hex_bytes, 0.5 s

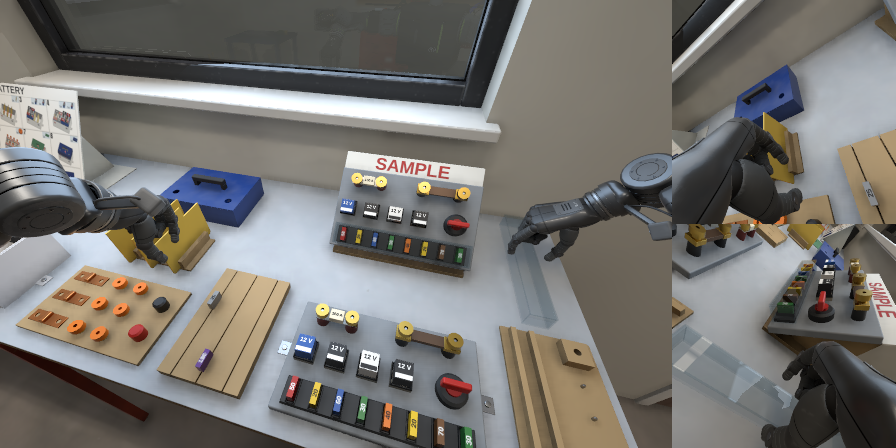R 421 456 396, 0 100 0, -96 0 27, 38, tips 15 11 124, 15 83 125, 6 43 74, -10 41 66, -21 39 60. L -301 368 336, 0 100 0, 0 0 -100, 19, tips 15 -23 124, 15 -71 126, 6 -43 74, -10 -40 66, -21 -39 59. Base. Head 0 40. Camera 511, 0 68 73, 100 0 0

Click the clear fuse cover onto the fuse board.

7F57F88DE8008008009C8800800800800800800800800800800800800800800800800800800800800800CDB800800800800800800800800800800800800800800800800800800800800
